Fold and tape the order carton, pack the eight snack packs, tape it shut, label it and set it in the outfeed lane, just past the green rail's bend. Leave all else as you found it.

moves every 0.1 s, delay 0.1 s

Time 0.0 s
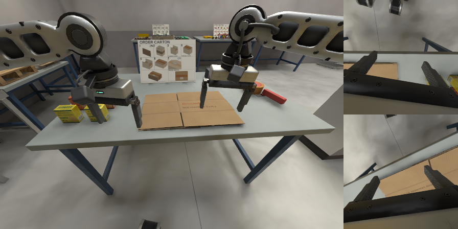C539 R541555328500600500401500515110e596510282 L462558313500600500401500515110e394514290 E509539

hold
R500498500 L500497500
R500491500e500491500 L500491500e500491500
R500483500e500482500 L500483500e500482500
R500477500e500478500 L500477500e500478500
R500474500e499477500 L500474500e501478500
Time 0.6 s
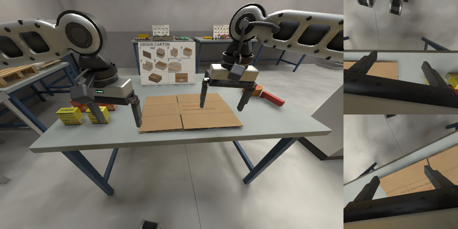C539 R541555328500600500401500515110e596511282 L462558313500600500401500515110e394515291 E509539

R500476500e499478500 L500477500e501479500
R500479500e500480500 L500480500e500480500
R500481500e500481500 L500481500e500480500
R500481500e500481500 L500481500e500481500
R500483500e501482500 L500483500e500482500
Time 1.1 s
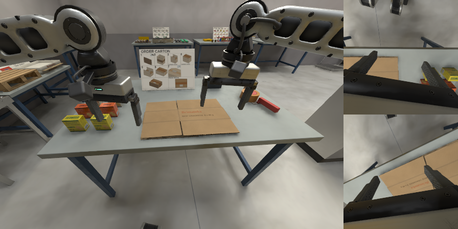C539 R541553328500600500401500515110e596510282 L462557313500600500401500515110e394514290 E509539

R500488500e501484500 L500488500e499483500
hold
hold
hold
hold
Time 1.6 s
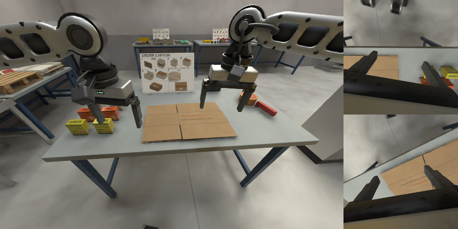C539 R541555328500600500401500515110e596510282 L462559313500600500401500515110e394513290 E509539

hold
B501500498
B505500489
B512500474
L501500501 B520499459
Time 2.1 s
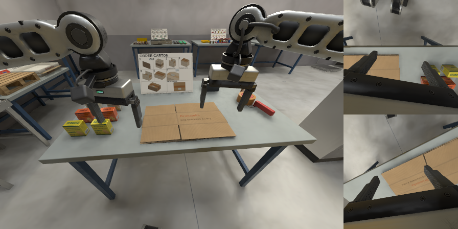C539 R541555328500600500401500515110e596510283 L462558313500600500401500515110e394513289 E509539

R502501501 B527499446
L502500501 B531498437
R501500500 B533498432
B533498431
B532498434
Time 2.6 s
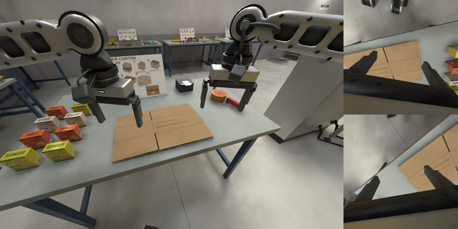C539 R541555328500600500401500515110e596510282 L462558313500600500401500515110e395513291 E509539

B529498441
B523499452
B516499466
B508500482
R499499499 L499500499 B503500498
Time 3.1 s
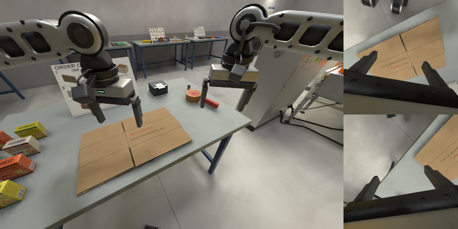C539 R541555327500600500401500515110e596510282 L462558313500600500401500515110e394513289 E509539

R498499500 L498500499 B503500512
B508500526
R499501501 L499500501 B513501538
B517501549
L499500500 B519501558
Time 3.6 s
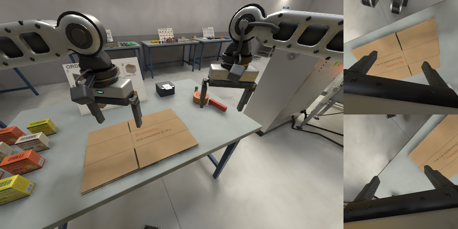C539 R541555328500600500401500515110e597510279 L462558313500600500401500515110e395513291 E508539

B522501566
R499500501 B524501571
R499500501 L499500500 B525502574
B524502575
B524502574
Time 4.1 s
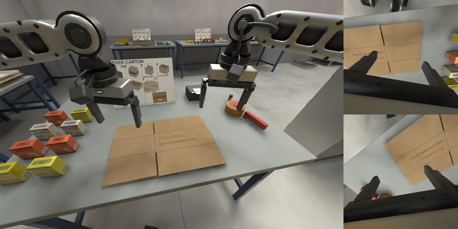C539 R540555328500600500401500515110e597510278 L462558313500600500401500515110e396513292 E509539

B522501569
B520501562
B517501554
B514501543
L501500500 B511500531
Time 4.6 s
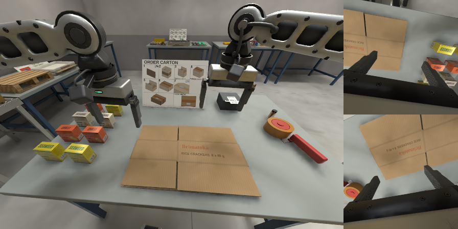C539 R540555328500600500401500515110e597510280 L462558313500600500401500515110e395513291 E509539

R501500499 B506500519
hold
R501499499 L501500500
L501500500
hold
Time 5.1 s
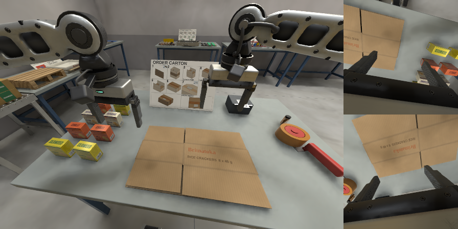C539 R541555328500600500401500515110e596510282 L462558313500600500401500515110e394513290 E509539

hold
hold
E488502
E465506
E442510
E435511
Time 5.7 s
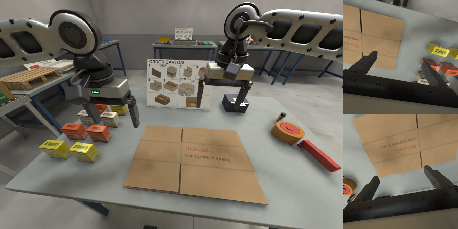C540 R538555329500600500401500513110e595510284 L460558312500600500401500512110e393513288 E507539

E451508
hold
hold
hold
hold
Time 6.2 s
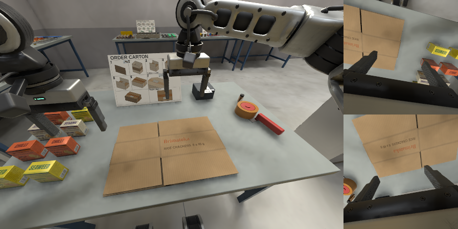C542 R511554336500600500401500487110e577509307 L440557299500600500401500487110e381512259 E492542

hold
hold
R477499488490511515500 L502503503500500499500
R454496477481522531500 L503506506500500498500
R449488477476527535500 L503508507500501497500
R453479481473528533500 L503508506501501497500
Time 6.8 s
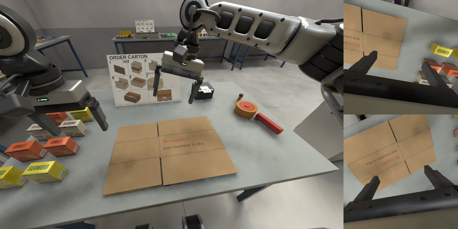C542 R499553329470594485405471510110e579514308 L441559301502600500401502486110e381513259 E492542

R459471488470529530500e514522498 L503508505501500498500
R465465495468529528500e513519497 L504508505500500498500
R471460502466529527500e512520497 L503508505500500497500
R478457510464528526500e514520495 L503508505501500497500
R487457519463527524500 L503508506501500497500
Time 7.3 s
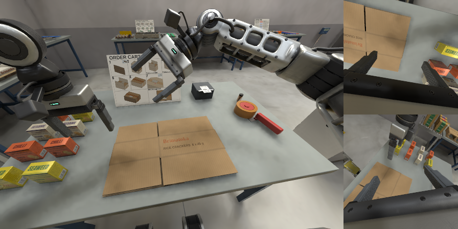C542 R479535326417549474451457576110e585526307 L442563304507600501401507487110e381516260 E492542

R494459526462526522500 L503509505
R501461532461524522500 L503509505500500498500
R508466537460523521500 L503508505500500497500
R515473543459523520500 L502508505
R521480546459522520500 L502508505501500498500
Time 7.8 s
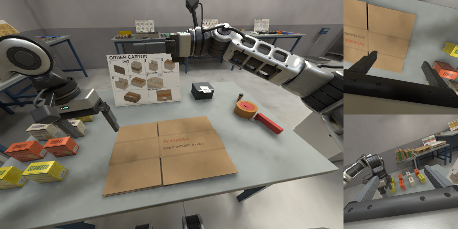C542 R478516340400504497497508600110e592533304 L444567306511599501401511487110e381518261 E492542

R527488546459521521500 L503509505501500497500
R531495547458521520500 L503509505500500497500
R535504547458520520500 L502508505500500498500
R538512545459520520500 L503508505501500498500
R541522542458520520500 L503508506501499497500
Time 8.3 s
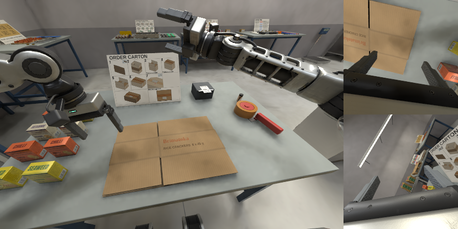C542 R496512368414483548512584552110e599534300 L445573309516599502402516487110e381520262 E492542

R543528537458520520500 L503507507501499496500
R545537531459521520500 L503506507501499496500
R546544525459521520500e511494490 L503506506501499496500e500502500
R545550517459521519500 L502508505500500497500
R544554509459522518500 L502509503500500498500
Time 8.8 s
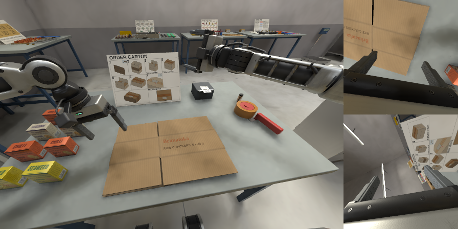C542 R517528384440504580485598484110e606529294 L447576313522597503404523486110e381522262 E492542

R543557498459523518500 L502509502500499498500
R542559488459523518500 L501510501
R539559478459524516500 L500510501501500499500
R536558468458524514462e508499490 L500510501
R533555457458525512500e509499489 L500510501500500499500
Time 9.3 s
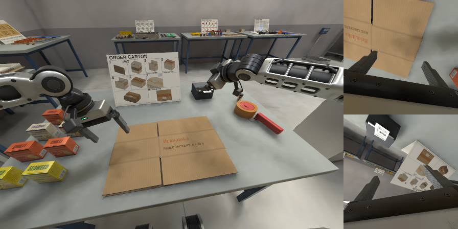C542 R543562379469558575435545439110e611528288 L448582314525597504404526486110e381525262 E492542

R531550448458525510460e508498489 L501509502
R528546439457525508464 L500509501
R526539433457525506460 L500508501500499499500
R523531428458524502464 L500508501
R519521432461521500500 L500507501
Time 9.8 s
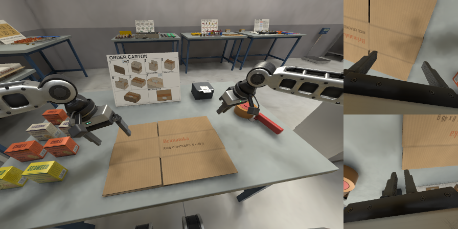C542 R559587348481595523406490466004e617529282 L448587314527596504405527485110e381527263 E492542

R511510458476512500500 L500504500
R504503486
R500501499498500500500
hold
L500500501
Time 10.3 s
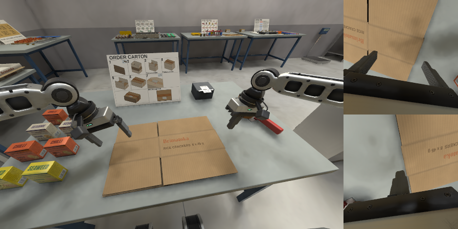C542 R563591332482598497403482485000e618530279 L448588315527596504405527485110e381528263 E492542

R500502500 L500503500
R498517499 L501518500
R496532498 L502534500
R495535499e496507506 L503537500
R495530499e495504507 L503531500
